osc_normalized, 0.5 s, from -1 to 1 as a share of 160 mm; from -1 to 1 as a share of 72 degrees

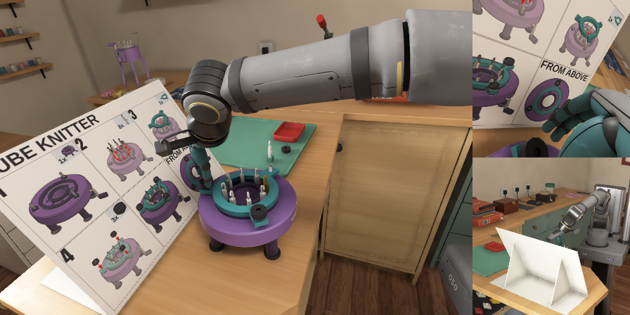R 617 -101 132, 0 2 -100, 53 -85 -2, 37, tips 13 14 104, 18 64 105, 4 64 105. Base. Camera 439 299 425, 23 -82 -52, -97 -20 -11

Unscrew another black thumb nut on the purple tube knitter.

[0.000, 0.000, -0.071, -0.001, -0.002, -0.281, 0.09, 0.000, 0.000, 0.000, 0.000, 0.000, 0.000, 0.000, 0.000, 0.000, 0.000, 0.000, 0.000]
